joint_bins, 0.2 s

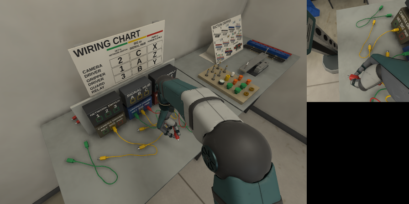R joints -68 40 78 83 -64, 256 425 120, 30 -70 -65, -62 37 -69, 3, tips 15 34 124, 16 59 125, 7 45 63. Torso joints 598. Base. Head 53 49. Camera -13 235 698, 40 52 -75, 79 -61 0

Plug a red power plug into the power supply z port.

126 121 132 116 152 0 128 128 128 128 128 128 128 128 128 128 128 128 128 128 128
